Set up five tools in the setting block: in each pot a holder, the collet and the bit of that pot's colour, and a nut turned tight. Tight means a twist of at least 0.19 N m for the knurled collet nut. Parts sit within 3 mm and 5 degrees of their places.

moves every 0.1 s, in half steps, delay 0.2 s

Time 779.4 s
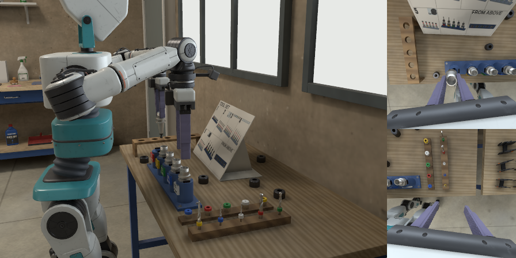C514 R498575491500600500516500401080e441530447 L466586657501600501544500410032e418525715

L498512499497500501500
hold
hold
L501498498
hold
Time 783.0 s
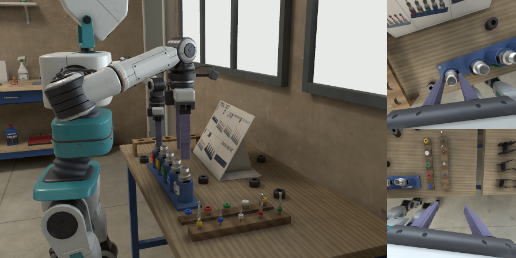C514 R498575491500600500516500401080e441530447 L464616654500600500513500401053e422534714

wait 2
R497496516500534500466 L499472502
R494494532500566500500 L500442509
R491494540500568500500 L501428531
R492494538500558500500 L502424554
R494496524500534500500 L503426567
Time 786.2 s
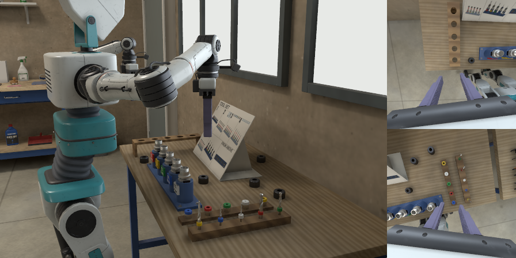C514 R516573536500600500495500400046e483528471 L425574710500600500544500410054e355530712

L500500500
hold
hold
hold
R500530500500492500500
R500562500500484500500
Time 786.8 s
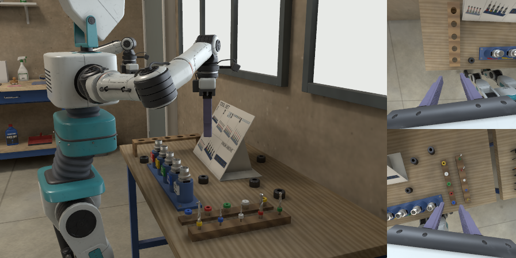C514 R515573535500600500495500400046e483528471 L426574710500600500544500410054e355530712

R501586499500480500500
R501598501500480500500
R501604501500482500500
R500606500500482500500
R500604500501480499500
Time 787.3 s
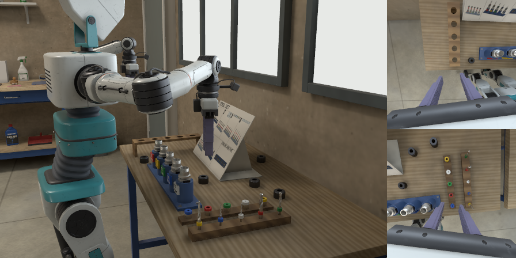C514 R516591535500600500509500400046e481532469 L426574710500600500544500410054e355530712

R500602500501482499500
R501590499501484499500
R501574501501486499500
R500552500
R500532500500498500500
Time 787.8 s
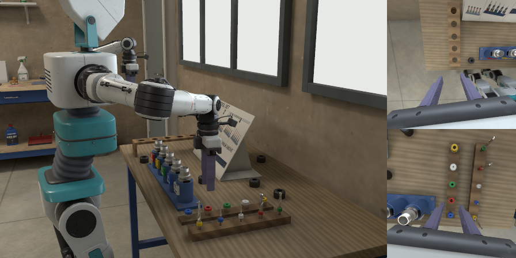C514 R516619535500600500526500404046e482536470 L426574710500600500544500410054e355530712

R500514500
R500504500
hold
hold
hold
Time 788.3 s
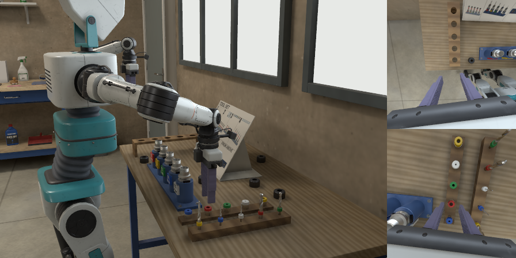C514 R516628535500600500530500405046e484537471 L426574710500600500544500410054e355530712

R500520500e507496504
R497538500
R500540500
R499534499
R500522500
R500512500
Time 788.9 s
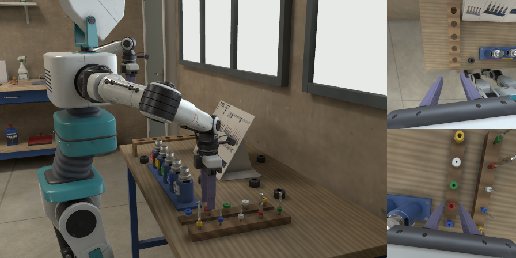C514 R516634536500600500530500405046e486538473 L426574710500600500544500410054e355529712

hold
hold
R500500500500500500460
R500500500500500500460
R500500500500500500460
R500500500500500500460
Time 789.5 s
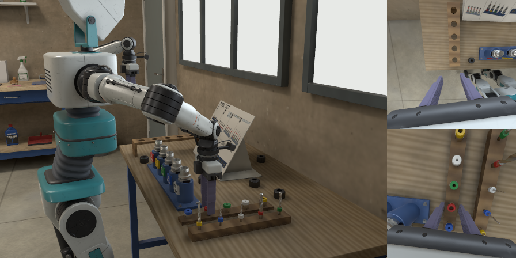C514 R515637535500600500530500405046e486538474 L426574710500600500544500410054e355529712

hold
hold
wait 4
R500470500
R499438501
R496416510
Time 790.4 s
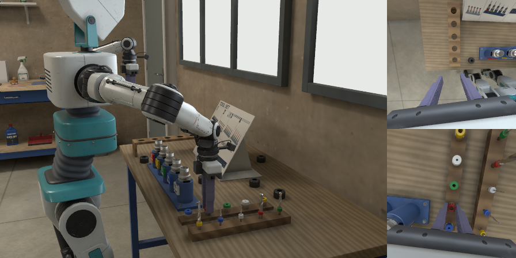C514 R515637535500600500530500405025e486539474 L426574710500600500544500410054e355529712

R495408523
R491410543
R484422562
R478440577
R476456589e557480563 Le499500499
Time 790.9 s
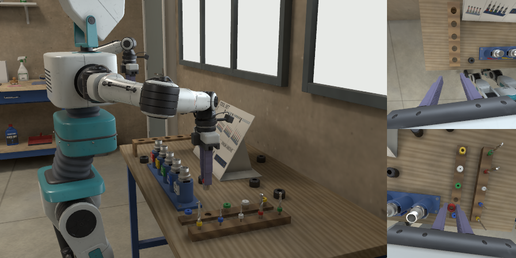C514 R514613542500600500530500404025e485535472 L426574710500600500544500410054e355529712

R476470597
R476478600
R473484600
R472484599
R470484598e537486596
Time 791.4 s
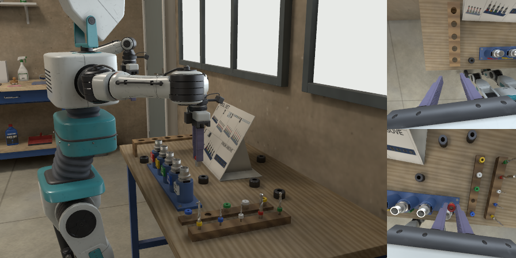C514 R507603568500600499530499405025e501531491 L426574710500600500544500410054e355529712

R469482599e530484595
R466482599e521486601
R462484598
R457484594
R456482593
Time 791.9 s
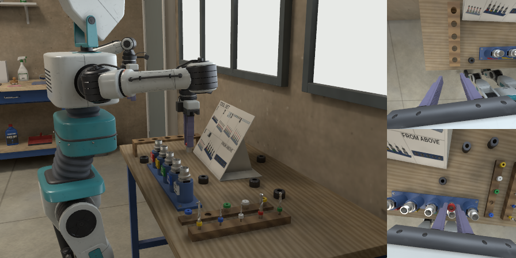C514 R498599596500600499530499405025e511527519 L426574710500600500544500410054e355529712

R452482591
R449484589
R447484587
R446482589
R444484587
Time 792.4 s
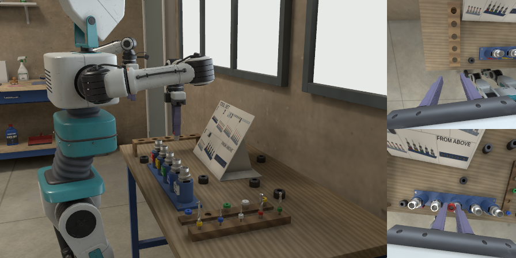C514 R485594621500600499530499405025e509525548 L426574710500600500544500410054e355530712

R444488587e457486585
R444494587e451492583
R447504584
R458524567
R472538545
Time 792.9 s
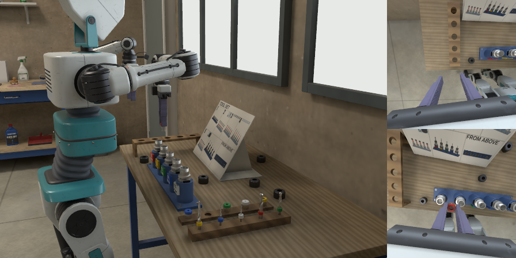C514 R469591645500600499530499405025e498523574 L426574710500600500544500410054e355529712

R488538522
R497530506
R500516500
hold
hold
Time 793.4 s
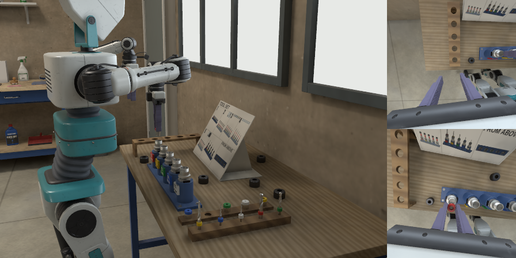C514 R464600654500600500530500405025e491527584 L426574710500600500544500410054e355529712

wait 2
R503522500
R504542498
R501542499
R500534500
R499522501
